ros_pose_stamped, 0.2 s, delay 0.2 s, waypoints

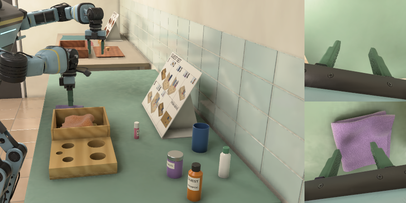R 482 -144 858, 3 -8 -100, 23 -97 9, 62. L 518 298 1004, -1 0 -100, 100 0 -1, 61. Base. Camera 905 -1646 1391, -3 94 -33, 100 4 2
right_pose: {position: {x: 0.4823, y: -0.1437, z: 0.8585}, orientation: {x: 0.992, y: 0.118, z: 0.008, w: 0.043}}
right_gripper: {position: 0.0625}
left_pose: {position: {x: 0.5178, y: 0.2978, z: 1.0043}, orientation: {x: -0.707, y: -0.707, z: 0.001, w: 0.005}}
left_gripper: {position: 0.0610}
base: {forward: 0.0000, left: 0.0000, turn_left: 0.000}

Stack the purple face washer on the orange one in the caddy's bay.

right_pose: {position: {x: 0.4730, y: -0.1304, z: 0.8363}, orientation: {x: 0.992, y: 0.123, z: 0.001, w: 0.000}}
left_pose: {position: {x: 0.5179, y: 0.2974, z: 1.0038}, orientation: {x: -0.707, y: -0.707, z: 0.001, w: 0.005}}
base: {forward: -0.0004, left: -0.0003, turn_left: 0.001}
